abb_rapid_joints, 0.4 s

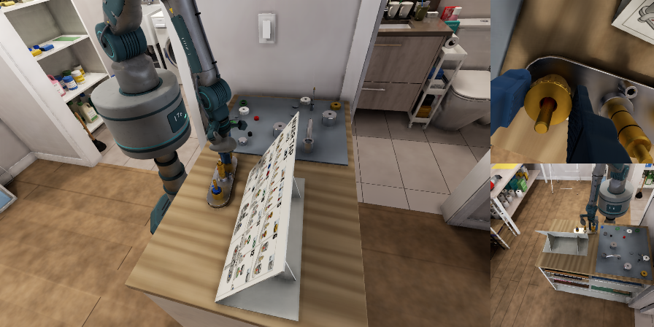R joints 26 43 121 0 15 146, 437 -204 50, 1 -1 -100, 14 -99 1, 42. Torso joints 305. Base. Camera 694 -761 615, -23 68 -70, 97 25 -8
MoveAbsJ [26.5,43.4,120.6,-0.4,15.1,145.8], vmax, fine, tool0;
g_MoveTo 42.2;
Set_torso [305.0];
Set_base [0.0,0.0,0.0];

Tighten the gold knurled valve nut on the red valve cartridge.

MoveAbsJ [26.2,43.2,120.9,-0.3,15.0,146.0], vmax, fine, tool0;
g_MoveTo 66.3;
